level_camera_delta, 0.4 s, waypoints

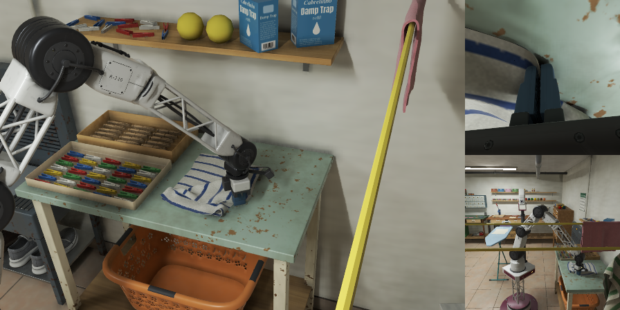R -20 956 1220, 0 100 1, 27 1 -96, 2. Camera 1830, -2 54 84, 100 4 0

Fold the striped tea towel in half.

R500497499499500499498
